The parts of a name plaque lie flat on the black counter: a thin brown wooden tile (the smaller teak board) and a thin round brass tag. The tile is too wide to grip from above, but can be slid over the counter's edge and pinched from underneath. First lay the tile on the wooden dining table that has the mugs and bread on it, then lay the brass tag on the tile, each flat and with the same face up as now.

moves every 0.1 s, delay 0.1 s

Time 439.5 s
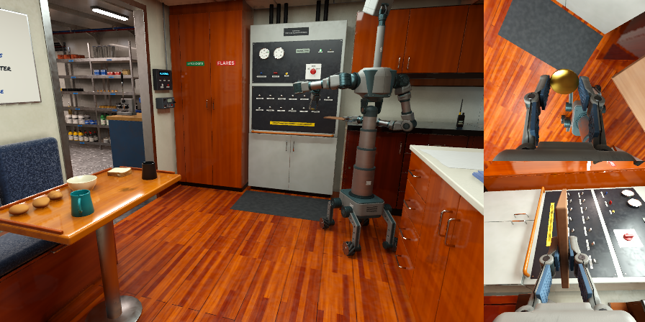C515 R724575923422500563500400500010e823575831 L653551932492594533597500523042e608505851

B499570552
B500568551
B500565549
B500562546
B500558543
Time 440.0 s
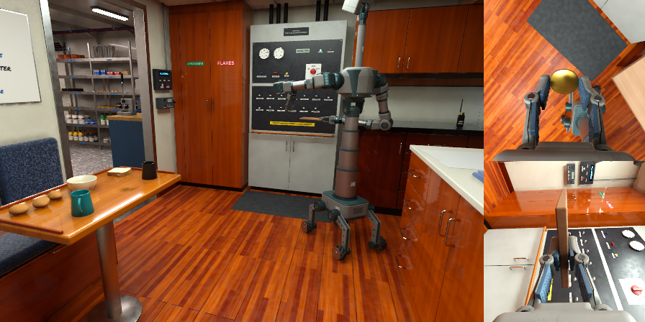C515 R669575909412501547499400500010e784575838 L597551904486594532591499541042e568505817

B500553540
B500547536
B501542531
B501536526
B501529522
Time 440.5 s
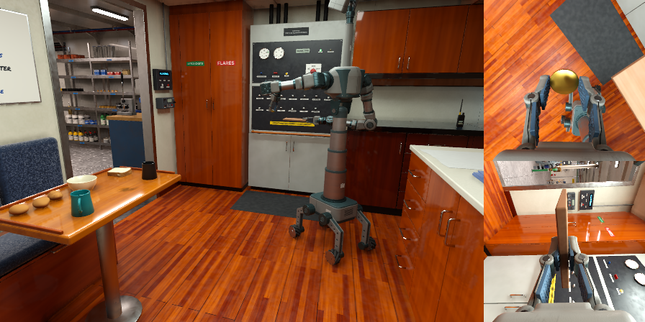C515 R633575893406501535499400500010e757575838 L562551879482594530585499553042e546505790

B500522517
B500515511
B500508506
hold
B499503500
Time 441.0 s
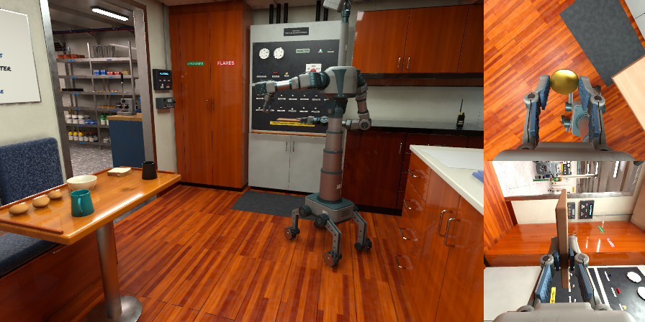C515 R624575888405501531499400500010e750574838 L553551871481594529583499556042e540505781

B498506499
B496509499
B495513500
B493517500
B492519500
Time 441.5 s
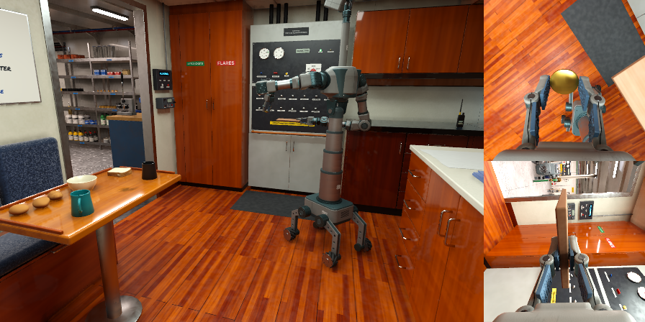C515 R621575884405500531500400500010e745575832 L551551867481594528583500556042e536505775

B491521500
B489524499
B488527499
B487530500
B486534500
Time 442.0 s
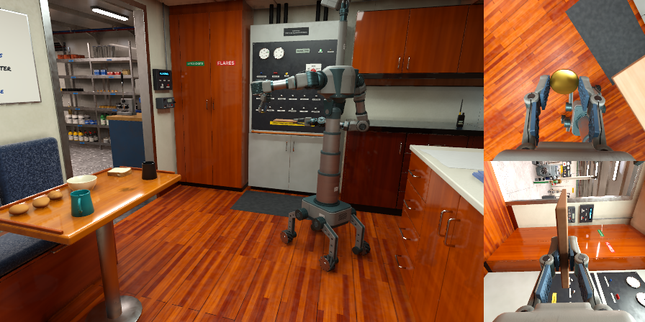C515 R613575871405500532500400500010e736575819 L542551855481594529583500556042e528505763

B484537500
B483539499
B482542499
B481544500
B480546500
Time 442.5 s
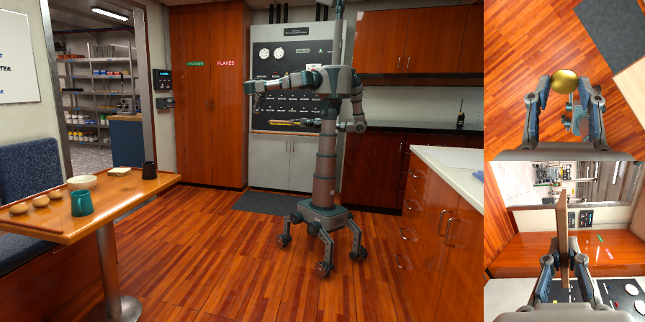C515 R599575852405500532500400500010e723575799 L529551835481594529583500556042e514505744

B479549499
B478552499
B477554500
B476555500
B475557499
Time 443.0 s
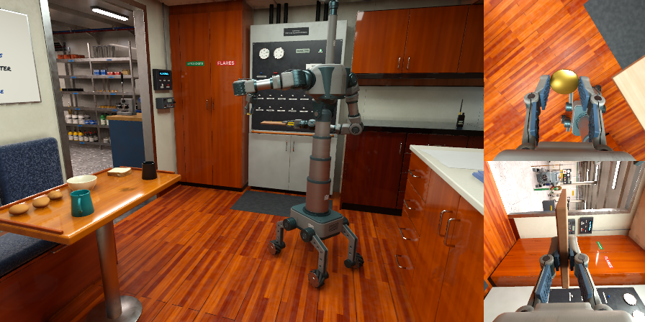C515 R581575827405500532500400500010e705575774 L511551810481594529583500555042e496505719

B475559499
B474561499
B473563500
B473564500
B473565499
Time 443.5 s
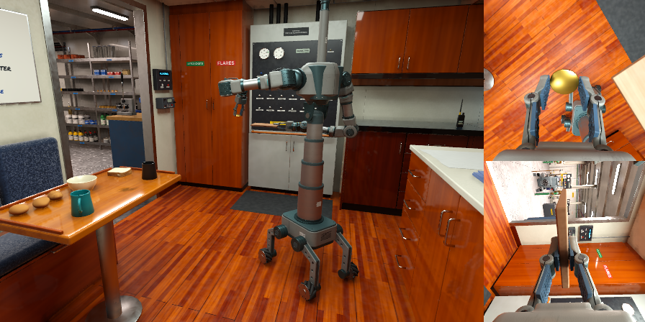C515 R561575797405500532500400500010e684575744 L490551781481594529583500555042e475505689

B472566499
B471568499
B470568499
B470569499
B470570500
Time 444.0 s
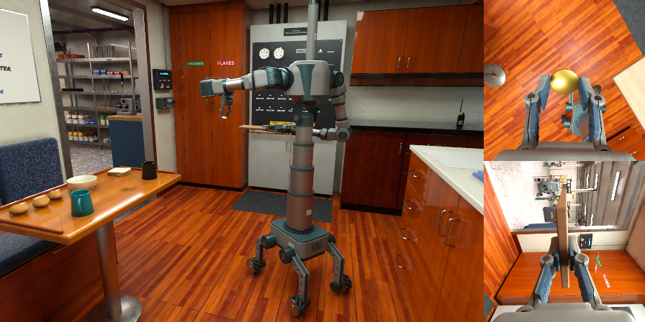C515 R538575764405500532500400500010e661575711 L467551749481594529584500555042e452505657

B470570500
B470570499
B470570499
B470571499
B470570499
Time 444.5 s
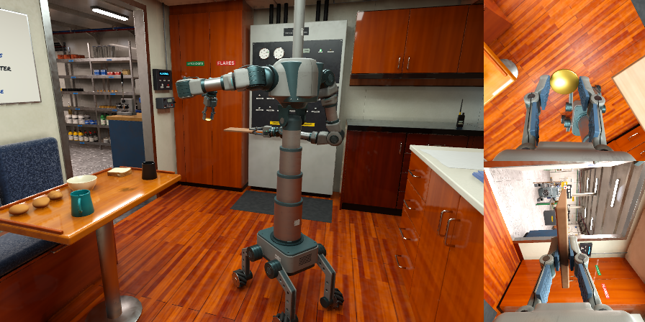C515 R514575731406500533500400500010e637575677 L443551715481594529584500555042e428505623

B470570499
B470570500
B470569500
B471568499
B471568499
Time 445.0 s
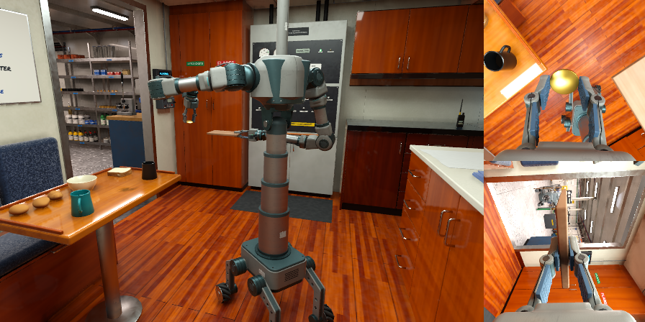C515 R490575697406500533500400500010e613575644 L419551681482594529584500555042e404505590

B472567499
B472565499
B473564500
B473563500
B474561499
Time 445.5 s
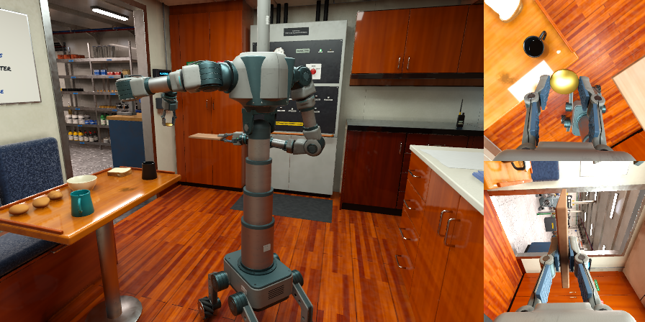C515 R467575666406500533500400500010e591575612 L397551650482594529584500554042e381505559

B474559499
B475558500
B476556500
B477554499
B478552499
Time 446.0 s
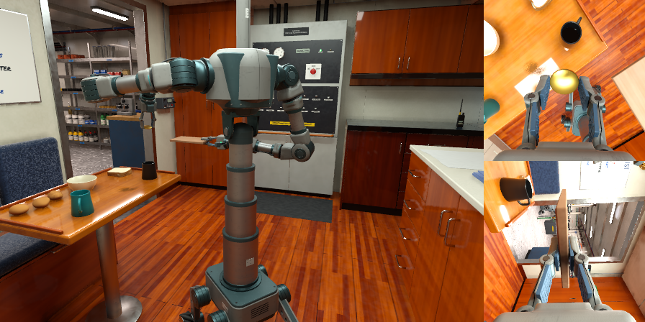C515 R447575638406500533499400500010e571575585 L377551623482594529584500554042e361505532

B479550499
B480547500
B481544500
B482542500
B483540499
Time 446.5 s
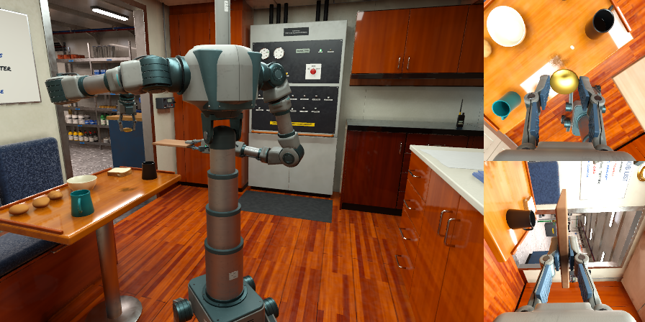C515 R431575616406500534499400500010e555575563 L361551601482594529584500554042e345505511

B484537499
B485534500
B487531500
B488528500
B489525500
